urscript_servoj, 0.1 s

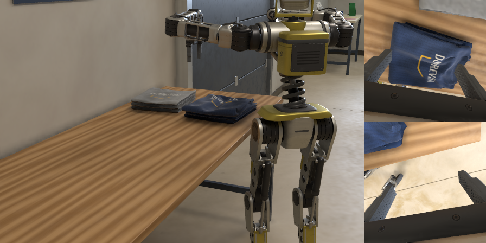R joints 98 23 -90 82 -88 94 3, 509 -92 1090, 7 -5 -100, 82 -56 9, 110. L joints 103 58 -97 90 -83 95 87, 475 330 1091, 1 0 -100, 82 -57 0, 110. Torso joints 480. Base. Camera -1809 773 1457, 94 -16 -29, -17 -99 -1
servoj([1.7188, 0.3949, -1.5777, 1.4225, -1.5299, 1.6434, 0.0548]) # right
rq_move(0) # right
servoj([1.8052, 1.0149, -1.6852, 1.5744, -1.4519, 1.6507, 1.5237]) # left
rq_move(0) # left
set_torso([0.480])
set_base([0.000, 0.000, 0.0000])

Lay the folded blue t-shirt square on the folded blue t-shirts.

servoj([1.7224, 0.4076, -1.5763, 1.4276, -1.5276, 1.6483, 0.0480]) # right
servoj([1.8125, 1.0349, -1.6819, 1.5864, -1.4499, 1.6634, 1.5164]) # left
set_base([0.000, 0.000, -0.0001])
